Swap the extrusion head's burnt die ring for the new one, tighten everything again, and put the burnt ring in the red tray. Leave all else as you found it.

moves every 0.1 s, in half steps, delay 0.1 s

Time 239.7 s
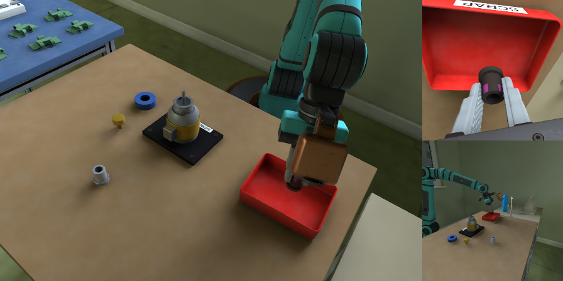C546 R547625346492594466597500478024

hold
hold
R497496503
hold
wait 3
R499522504
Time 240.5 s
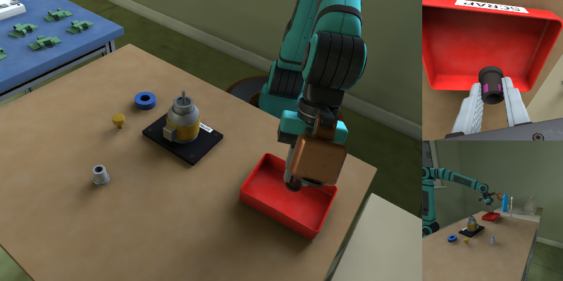C546 R547625346492594466597500478024

R500546506
R500564506
R502562506
R502548506
R501534504
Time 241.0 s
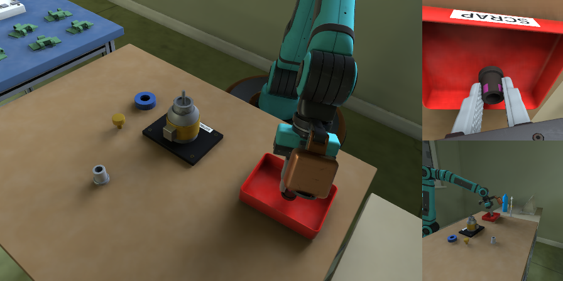C546 R547636346492594466597500478024

hold
hold
hold
R499500502500500500516
hold
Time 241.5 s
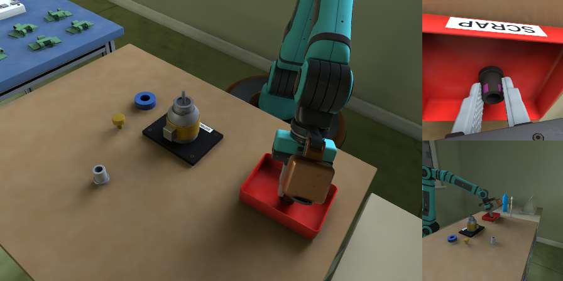C546 R547638346492594466597500478039

hold
hold
R501494504500500500510
R501472512
R498446521
